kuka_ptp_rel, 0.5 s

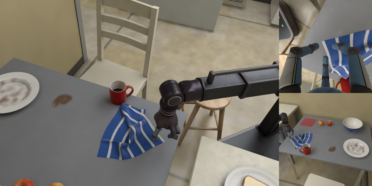R joints 11 132 132 0 -90 27, 739 -138 54, 0 0 -100, 78 -63 0, 42, tips 0 -29 146, 25 14 146, -25 15 147. Torso joints 550. Camera 1090 312 897, -31 -60 -73, -91 41 5

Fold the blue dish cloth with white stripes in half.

GRIP(41.8)
SET_torso({t1 -19.9})
